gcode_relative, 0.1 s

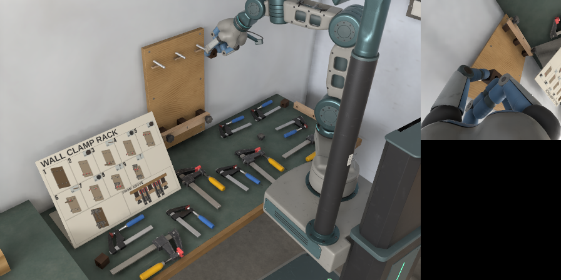R 625 43 426, 62 21 -76, -21 97 10, 25, tips 0 -17 158, -23 0 96, 0 27 160, 16 0 124. Base. Camera -533 855 1119, 65 -45 -61, -57 -82 0

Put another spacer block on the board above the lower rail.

G91 G1 X2.0 Y0.3 Z-0.4 A0.0 B0.0 C0.0 S10.6
